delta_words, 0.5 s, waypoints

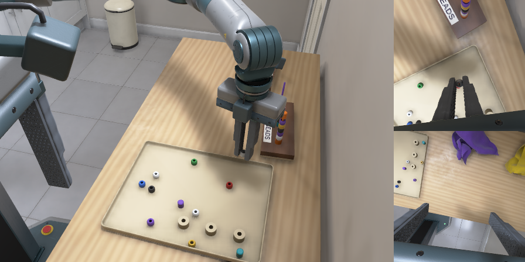R -161 286 171, 0 100 0, -18 0 -98, 128. L 107 558 542, 0 100 0, 84 0 -54, 15. Base. Camera 655, 0 68 74, 100 0 0

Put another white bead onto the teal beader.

R right 0 tipaway 0 L right 84 up 58 away 122 ccw 10 close 15 B500500500
